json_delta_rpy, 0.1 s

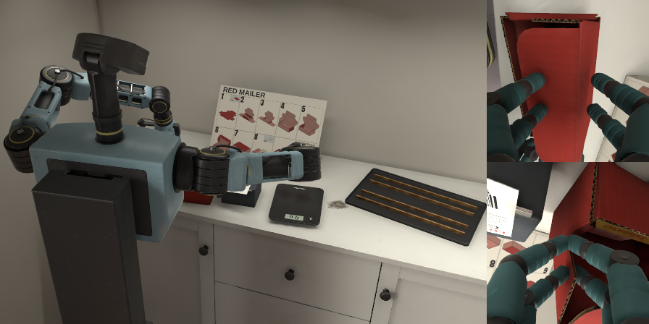R 518 -117 103, 72 25 -64, -42 90 -13, 0, tips 19 -5 130, 19 6 130, -19 9 131, -19 -5 130. L 535 34 173, 28 1 -96, 96 0 28, 44, tips 19 30 131, 19 -30 131, -19 -30 131, -19 29 131. Base. Camera -941 -511 1056, 84 16 -51, 20 -98 1

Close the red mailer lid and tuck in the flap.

{"right": {"grip": 0.10, "thumb": {"thumb_x": 0.0, "thumb_y": -7.6, "thumb_z": 1.9}, "index": {"index_x": 0.0, "index_y": 9.7, "index_z": 2.7}, "middle": {"middle_x": 0.0, "middle_y": 10.1, "middle_z": 3.0}, "ring": {"ring_x": 0.0, "ring_y": -10.1, "ring_z": 3.0}}, "left": {"grip": 0.11, "thumb": {"thumb_x": 0.0, "thumb_y": -5.8, "thumb_z": -2.0}, "index": {"index_x": 0.0, "index_y": 8.5, "index_z": -3.0}, "middle": {"middle_x": 0.0, "middle_y": 8.6, "middle_z": -3.0}, "ring": {"ring_x": 0.0, "ring_y": -8.5, "ring_z": -3.1}}}
